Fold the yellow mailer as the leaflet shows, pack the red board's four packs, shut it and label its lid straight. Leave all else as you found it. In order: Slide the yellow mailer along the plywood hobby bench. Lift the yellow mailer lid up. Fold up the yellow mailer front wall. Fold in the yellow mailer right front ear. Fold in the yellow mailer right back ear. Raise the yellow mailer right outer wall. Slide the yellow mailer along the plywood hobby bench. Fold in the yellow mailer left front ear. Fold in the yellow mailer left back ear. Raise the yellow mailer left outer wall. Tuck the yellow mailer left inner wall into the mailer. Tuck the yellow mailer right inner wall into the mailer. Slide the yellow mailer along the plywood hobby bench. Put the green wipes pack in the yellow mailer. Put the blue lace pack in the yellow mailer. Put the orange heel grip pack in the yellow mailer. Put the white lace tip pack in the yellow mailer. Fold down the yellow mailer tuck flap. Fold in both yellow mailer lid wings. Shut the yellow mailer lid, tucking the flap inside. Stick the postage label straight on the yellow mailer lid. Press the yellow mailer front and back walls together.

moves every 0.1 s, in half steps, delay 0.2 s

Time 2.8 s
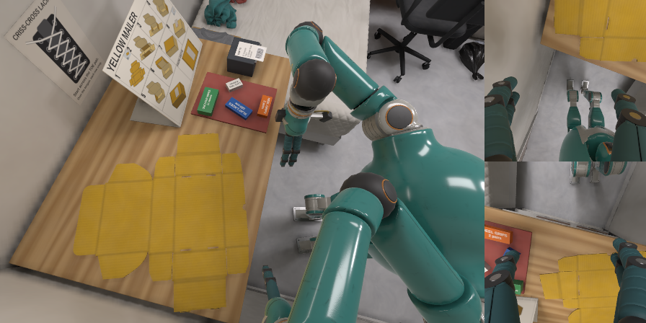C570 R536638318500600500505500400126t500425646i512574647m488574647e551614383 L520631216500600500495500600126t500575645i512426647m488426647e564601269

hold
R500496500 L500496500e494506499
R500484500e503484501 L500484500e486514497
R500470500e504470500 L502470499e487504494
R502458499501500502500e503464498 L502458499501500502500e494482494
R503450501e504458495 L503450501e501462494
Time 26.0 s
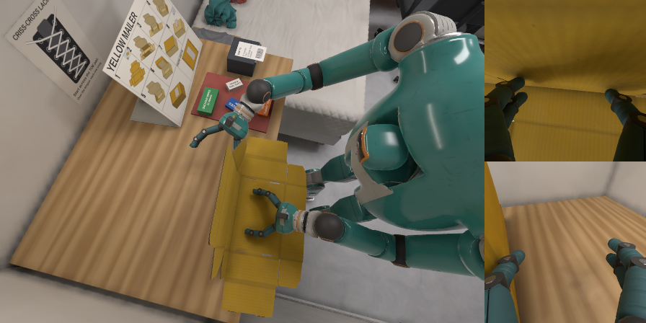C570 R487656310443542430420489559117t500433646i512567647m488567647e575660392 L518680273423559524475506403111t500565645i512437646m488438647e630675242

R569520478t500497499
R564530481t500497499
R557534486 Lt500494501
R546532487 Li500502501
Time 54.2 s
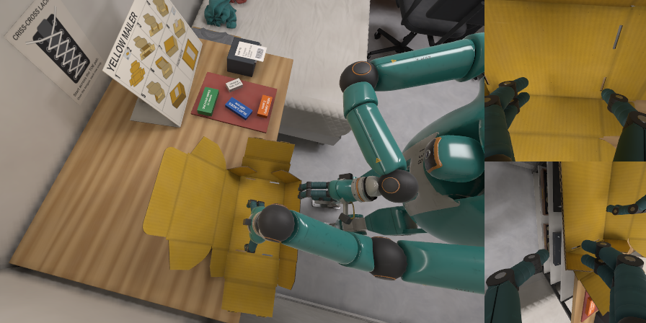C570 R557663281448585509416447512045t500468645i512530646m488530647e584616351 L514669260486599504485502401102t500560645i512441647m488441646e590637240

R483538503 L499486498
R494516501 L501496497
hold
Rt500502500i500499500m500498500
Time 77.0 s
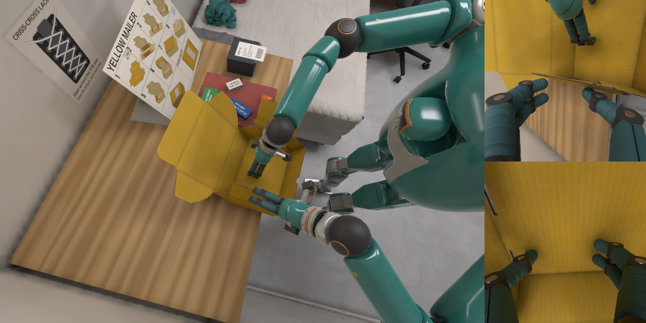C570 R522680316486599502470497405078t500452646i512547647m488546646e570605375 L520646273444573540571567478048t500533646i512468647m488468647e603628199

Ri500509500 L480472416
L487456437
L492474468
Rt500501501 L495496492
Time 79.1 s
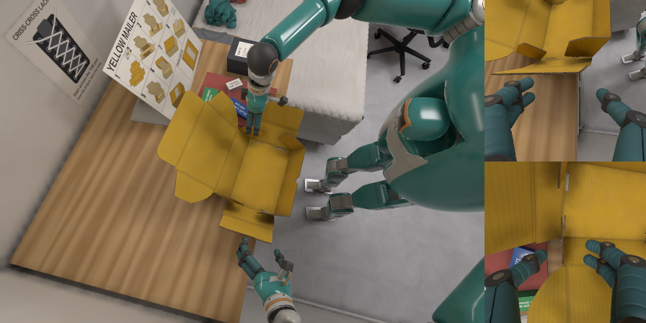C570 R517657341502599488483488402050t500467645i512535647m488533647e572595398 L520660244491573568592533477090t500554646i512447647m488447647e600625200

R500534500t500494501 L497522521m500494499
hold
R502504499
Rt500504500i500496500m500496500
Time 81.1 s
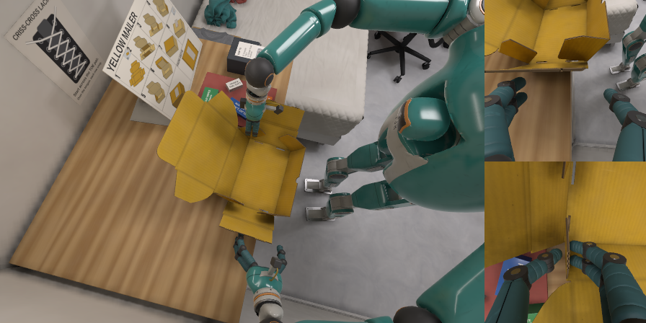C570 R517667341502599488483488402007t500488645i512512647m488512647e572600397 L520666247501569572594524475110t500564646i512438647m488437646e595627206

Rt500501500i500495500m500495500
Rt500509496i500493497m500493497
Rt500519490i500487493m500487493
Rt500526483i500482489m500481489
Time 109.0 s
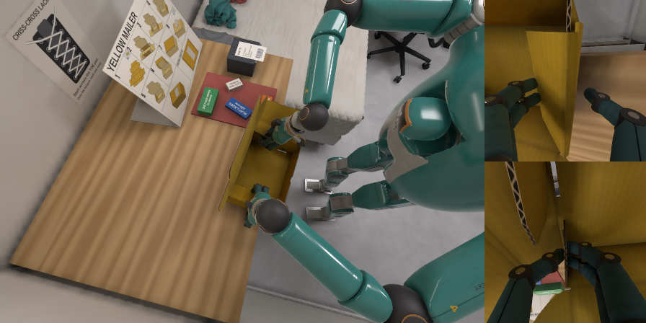C570 R528673334460590517460499408000t500493645i512507646m488506646e571598393 L516675277490596525463520409062t500535645i512455646m488458646e581620217

Ri500475485 L499488498497498499500t500504500i500505500m500502500
L498486501i500505500
L499486503498496501500t500505500i500503500m500498500
L506490501498484501500
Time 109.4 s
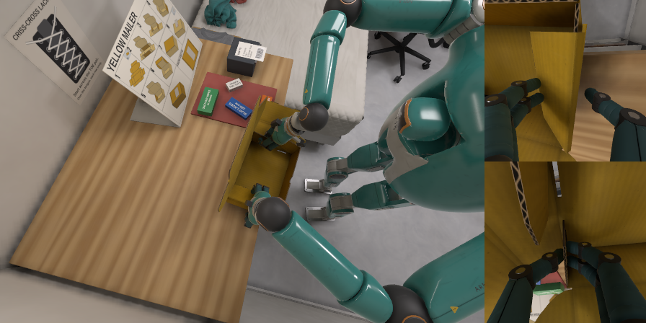C570 R528673334460590517460499408000t500493645i512507646m488507646e571598393 L516673277491597524464519409060t500537645i512459646m488462646e581619217

L511494498497472499500t500504500i500500501m500496500
L512498497496466500500
L513498499496464500500t500504500i500498500m500496500e505496490
L513500499496464500500i500497500e504496491
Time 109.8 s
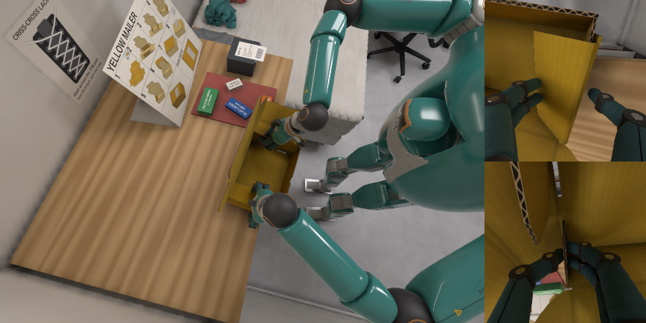C570 R528673334460590517460499408000t500493645i512507646m488507646e571598393 L518671277487597520477517404065t500542645i512459647m488459646e581618216

L512500497496464500500t500504500i500495500m500497500
L513500499496466500500t500504500i500494500m500496500
L513500499497466499500i500494499
L517502497498464497500t500507500i500492499m500492500
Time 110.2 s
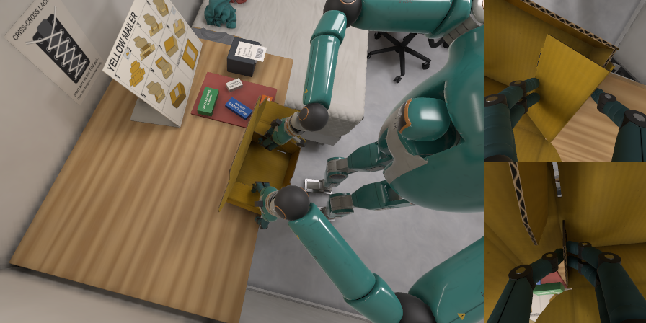C570 R528673334460590516460499408000t500493645i512507646m488507646e571598393 L521670276481597513505514401073t500546645i512456647m488455646e582617214

L518500496499464494500t500504500i500497500m500495500
L518500496499466491500t500511500i500491500m500488500
L518500496499466491500t500503500i500498500m500495500
L517502497501466490500t500510500i500491500m500489499
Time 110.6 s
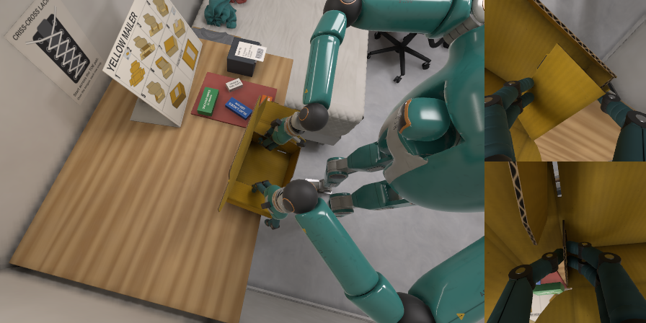C570 R528673334460590516460499408000t500493645i512507646m488507646e571598393 L524669275481598506531512406087t500552645i512449646m488446646e583618214

L516502499503466489500t500510500i500490500m500488499
L512502504504466491500t500510500m500489499
L508502509507466493500t500498500i500502500m500501501
L505502516510468494500m500507501
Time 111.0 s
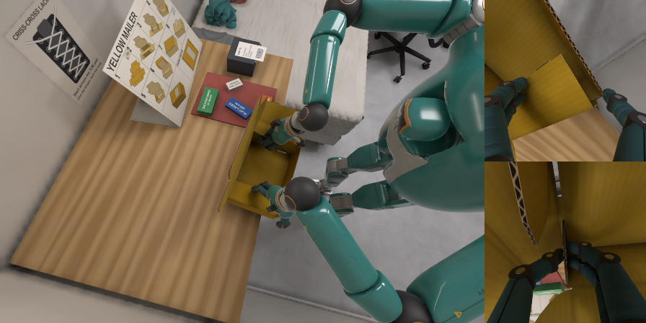C570 R528673334460590516460499408000t500493645i512507646m488507646e571598393 L529669275487599503555510417111t500563645i512438647m488432646e583620215

L500504519510470496500t500491500i500503500m500505501
L492504517507482500500t500489500i500509500m500513501
L485504514507494503500t500493500i500512500m500514501
L488504507504500502500t500499501i500510500m500513501
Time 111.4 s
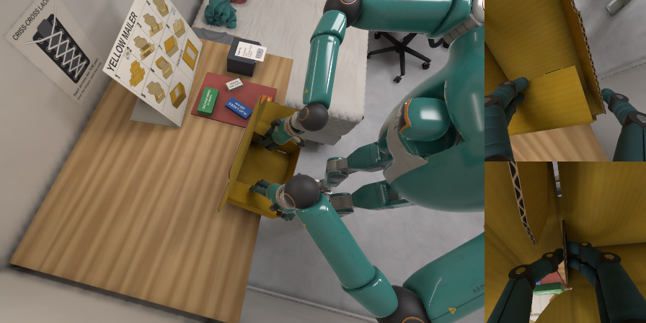C570 R528673334460590516460499408000t500493645i512507646m488507646e571598393 L529669278489599508573513433103t500558645i512441647m488434646e583622216

L495504503t500509500m500512500
Lt500502501i500501500m500503501
Lt500489501i500508500m500509501
Lt500478500i500515499m500514501
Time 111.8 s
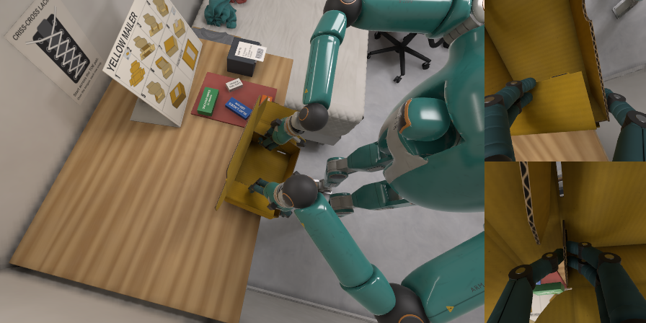C570 R528673334460590517460499408000t500493645i512507646m488507646e571598393 L528670280487599510573516434093t500559646i512452647m488446646e583623217

Lt500480499i500515499m500515500
Lt500483498i500513499m500515499
hold
Lt500495499i500503500
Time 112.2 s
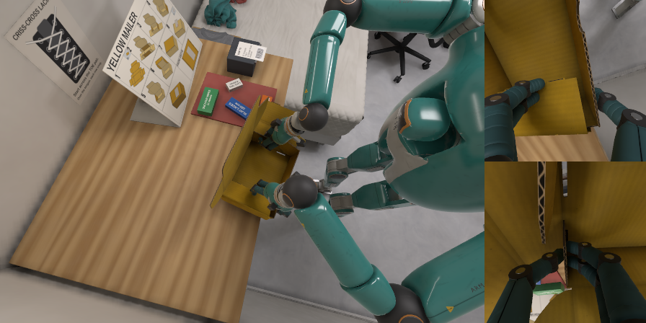C570 R528673334460590517460499408000t500493645i512507646m488507646e571598393 L528670280487599510573516434064t500542646i512466646m488457647e583623217

Lt500493499i500506500m500509499
L495500492498508501500t500496500i500502501m500505500
L488500477495522503500t500501501i500497501m500501501
L484500467492532503500t500508501i500485501m500492501
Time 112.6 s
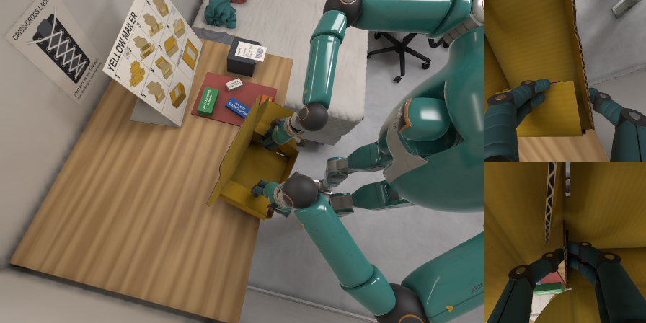C570 R528673334460590517460499408000t500493645i512507646m488507646e571598393 L528670280487599510572516433051t500537645i512473646m488465646e583623217

R500512504 L483498466492534503500t500512501i500482501m500489501
L485498472493534504500t500505500i500490500m500494500
L487502482495534508500t500505499i500495499m500496499
L487502491498534508500t500507499i500492499m500491499
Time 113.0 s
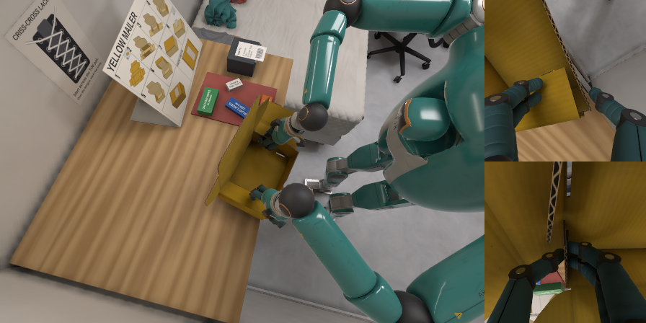C570 R528673334460590516460499408000t500493645i512507646m488507646e571598393 L525669273486599508554514417070t500544646i512459647m488456647e583620215

L486504497501532509500t500509500i500494500m500492500
L488504500502532511500t500504500i500494500m500492500
L490504504502534511500t500498500i500501500m500497500
L492502505504534510500t500495500m500502500
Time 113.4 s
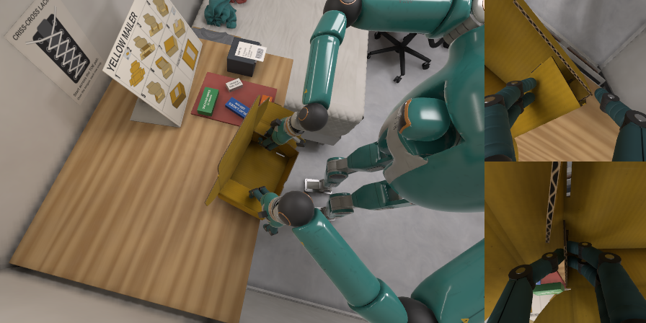C570 R528673334460590516460499408000t500493645i512507646m488507646e571598393 L522669272482598512530517406085t500552646i512452647m488448647e585619212

L493502507504532510500t500490500i500506500m500507501
Rt500522488i500476485m500482491 L494502506504532510500t500493500i500504500
L494502506504534507500t500496500m500504500
L493504504504534507500i500502500m500502500
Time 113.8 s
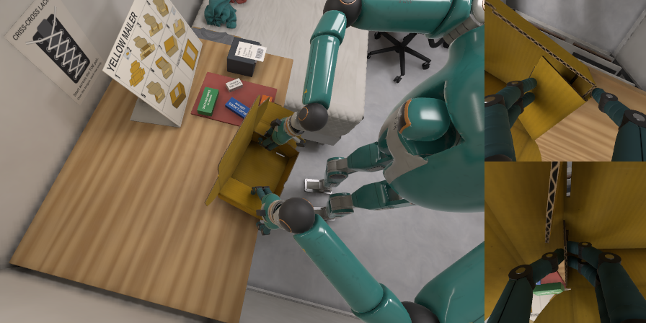C570 R528673334460590516460499408000t500493645i512507646m488507646e571598393 L520669273478596519503520402076t500545646i512454647m488450647e586619210

L493504504505534508500t500499500i500503500m500502500
L494504506505534508500t500496500i500506500m500504500
L494504506505534508500t500495500m500505500
L494504506505534508500t500495499i500506500m500505499
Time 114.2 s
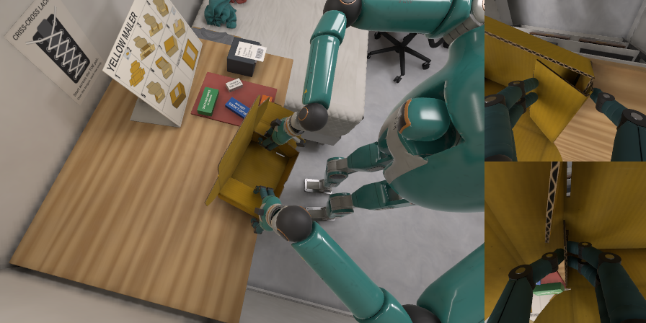C570 R528673334460590516460499408000t500493645i512507646m488507646e571598393 L519670274479594528477523406071t500543646i512456647m488453647e588619209

L494504506505534508500t500495499i500506500m500505499
L495502503504524507500t500495499i500507499m500505499
L498502501t500495500i500507500m500505500
Lt500495500i500507500m500504500
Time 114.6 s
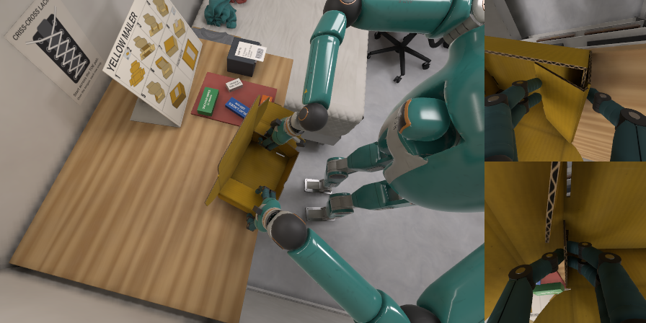C570 R528673334460590516460499408000t500493645i512507646m488507646e571598393 L518670276481591537453525416060t500536645i512461647m488459646e588620208

Lt500495500i500507500m500504500
Lt500495499i500507499m500503500
Lt500494499m500503500
Li500507499
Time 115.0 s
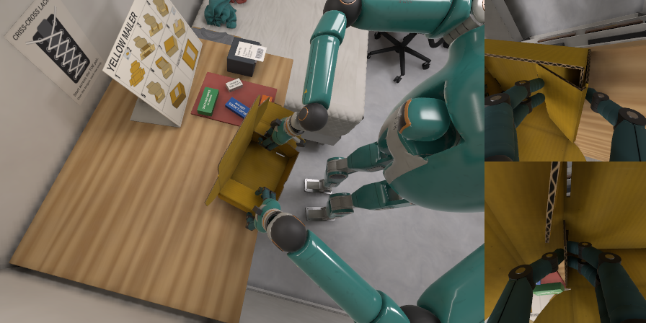C570 R528673334460590517460499408000t500493645i512507646m488506646e571598393 L518670276481591538451525416054t500534645i512463647m488464646e589620208

hold
Rt500516492i500483490m500487494 Lm500501500
R500508504t500505498i500495498m500496499
R500506504t500499500i500501500m500501500 Li500505500
R499504503t500498500i500502500m500502500
R499490503t500497500i500503500m500503500
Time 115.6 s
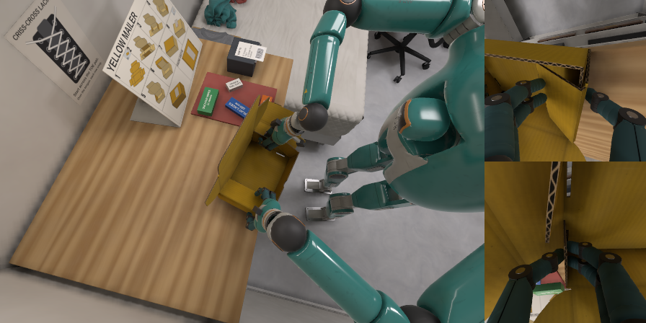C570 R528673334460590517460499408000t500493645i512508646m488507646e571598393 L518670276481591538451525416051t500534645i512465646m488466646e589620208

R498448504t500495500i500504500m500504500 Lt500494499i500507499m500501500
R492412498497500499500t500495500i500504500m500504500e501446509 Lm500502500
R486412481490498499500t500488500i500512500m500512500e500448504
R477432460481496500500t500495500i500504500m500505500
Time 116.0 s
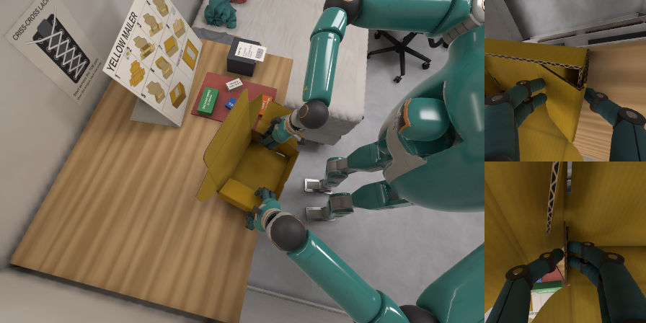C570 R528668334461591517460500408005t500489645i512511646m488510646e571595394 L518670276481591538451525416050t500533645i512465647m488467646e588620208

R468464445471496499500t500495500i500505500m500506500 Lt500495499i500507499
R461484437465494501500t500501500i500499500m500499500 Lm500501500
R460498436465492501500m500499500
R460500433465492501500t500504500i500496500m500496500 Lt500497500i500505500m500499500
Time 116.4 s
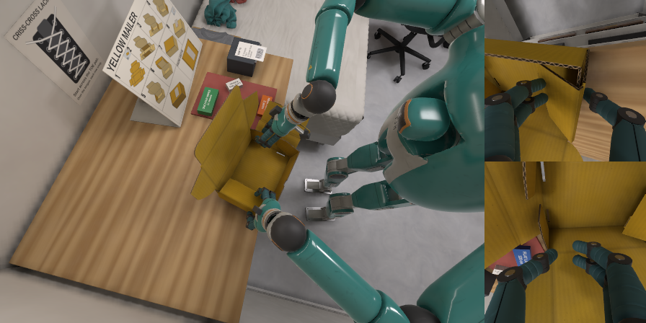C570 R523652326461592503462487408020t500481645i512518646m488518646e571588394 L518670276481591538451525416048t500532645i512465647m488468646e589620208

R462498432462494500500t500504499i500498500 Lt500498500m500498500
R464498431462494500500t500510497i500493498m500493498 Li500504500
R462498432463494502500t500501500i500499500m500499500 Lt500499500m500498500
R462500432463494502500t500506498i500495498m500495498e502532473 Li500503500
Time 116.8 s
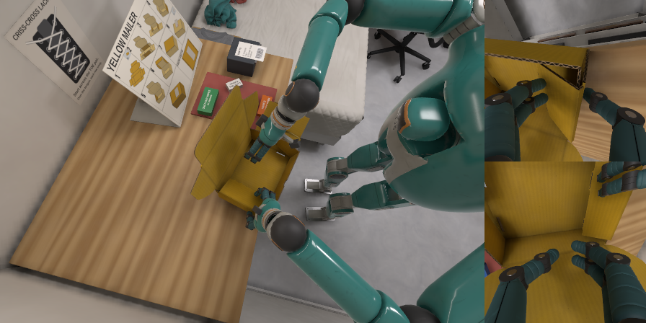C570 R514652310461589476466463414015t500483645i512516646m488516646e570595391 L518670276481591538451525416048t500532645i512466647m488468646e589620208

R461500430463492502500t500500502i500499501m500498501e501534468
R464504431463494502500t500502501i500498501m500497501e503538460 Lt500499500
R466516434472496501500t500501501i500498501m500498501
R465522437482496502500t500504501i500496501m500496501
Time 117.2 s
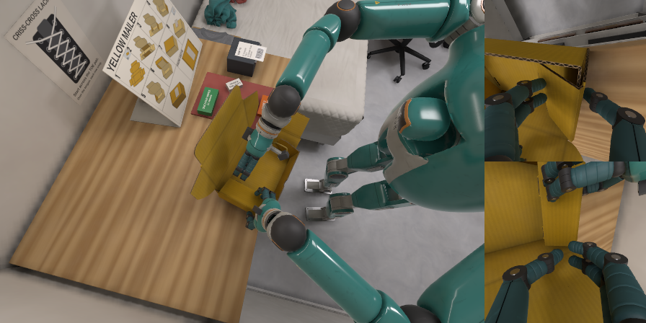C570 R506650295463579451471440425005t500489644i512512645m488511645e570602384 L518670276481591538451525416050t500533645i512466647m488466646e589620208

R470534441491498501500i500496500m500495500
R474536450t500504500i500495500m500495500
R484534470t500502499i500498499m500498499
R494534487t500509496i500493497m500493497
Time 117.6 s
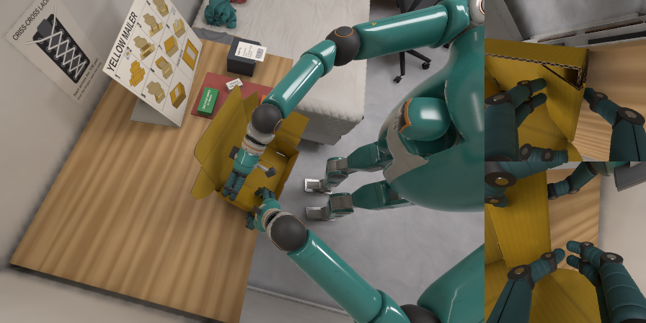C570 R498655280464571439473430434000t500492646i512509647m488508647e572609369 L518670276481591538451525416050t500533646i512466647m488466646e589620208

R501534502t500517491i500487494m500487494
R504528507t500523486i500482491m500481490
R503520508
R500516504
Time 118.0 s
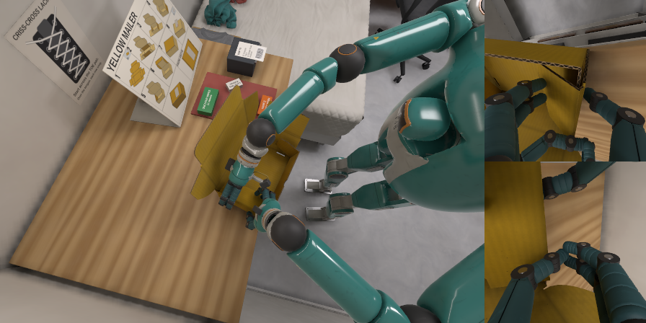C570 R496662276464570439473429435000t500498643i512505645m488504646e574612360 L518670276481591538451525416050t500533646i512466647m488466646e589620208

Ri500484492
Rt500514491 Lm500499501
R499508503
R497488502 Lt500499500m500499500
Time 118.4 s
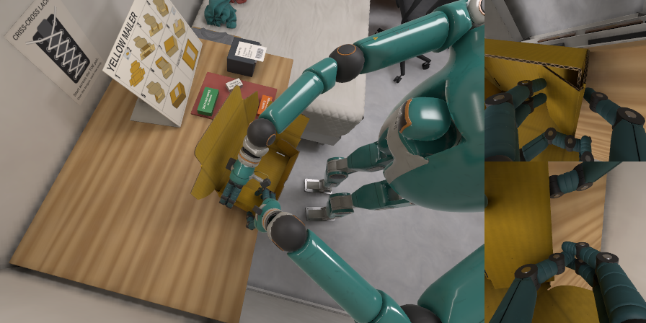C570 R497663277464570439473429435000t500504640i512503645m488502645e574612361 L518670276481591538451525416050t500533646i512466647m488466646e589620208

R497466507500502500500t500513491i500485492
R510448531t500505496i500493496m500492496
R530448559t500496501i500499500m500500499e482478608
R543462579511500498500t500481504i500514502m500514502
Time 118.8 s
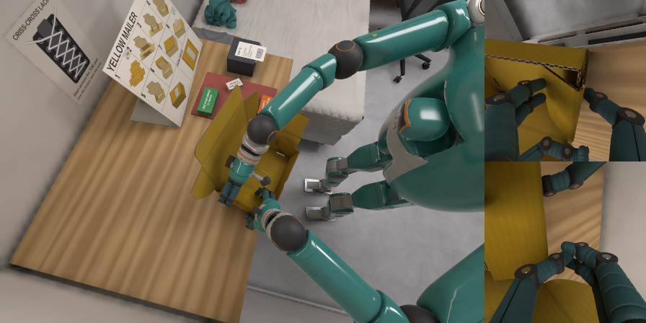C570 R496658278463570439472429435000t500503641i512502645m488502645e573611363 L518670276481591538451525416050t500533646i512466647m488465647e589620208

R549474585521498496500t500475504i500520502m500522502
R547488584527498495500i500520502
R545502580533498493500t500496501i500502500m500503500 Lt500498499m500501500
R546506577538498493500t500496500i500504500m500504500
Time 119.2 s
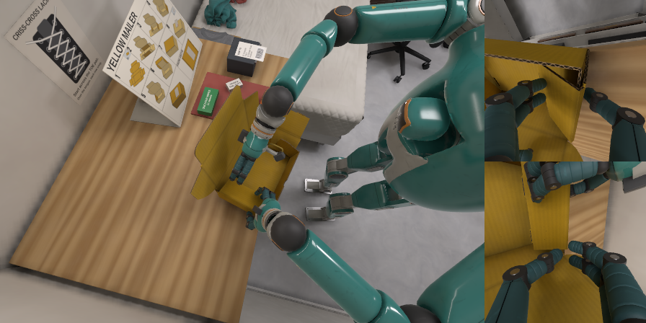C570 R506650296464576447472436428016t500483645i512516646m488516647e571605385 L518670276481591538451525416050t500533646i512467647m488465646e589620208

R547506575538498493500t500493500i500506500m500506500
R545506576538498493500i500508500e503458527 Lt500497500
R543504577538498493500t500498500i500502500m500502500 Lm500501500
R543504577538500493500t500495500i500505500m500505500
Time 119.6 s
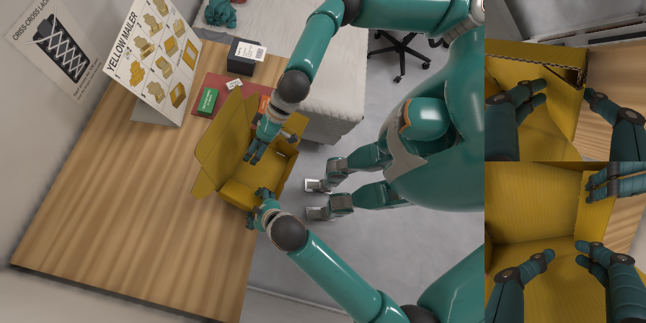C570 R516652313468589468471459414031t500475646i512523647m488524647e571598395 L518670276481591538451525416050t500533645i512466647m488465647e589620208

R544508574538500493500
R535518568533498493500 Lt500499500
R526530557527498495500i500502500 Lm500499500
R514546538518500496500
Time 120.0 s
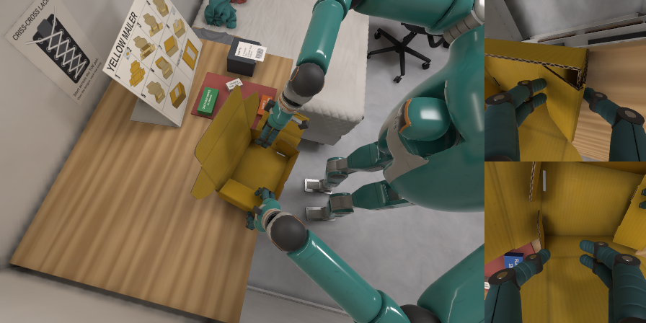C570 R525653330472596494470485406042t500470646i512528647m488529647e572590401 L518670276481591538451525416049t500532646i512466647m488466647e589620208

R503554517
R496558505e499524494
R495554503
R498534501
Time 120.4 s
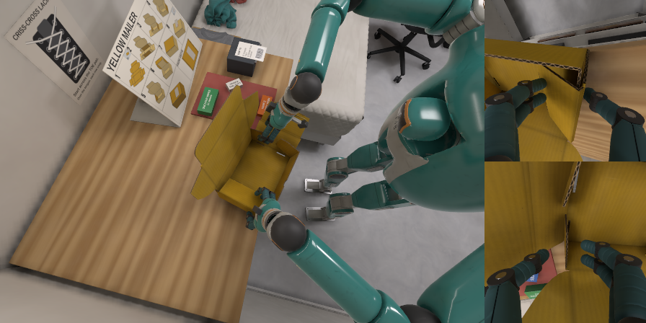C570 R527663337474596504470496405044t500469646i512530647m488530647e573593402 L518670276481591538451525416050t500533646i512466647m488465647e589620208

R500512500 Lt500499500
R499502498 L500500500
Rt500504500i500496500m500496500
Rt500505500i500494500m500494500
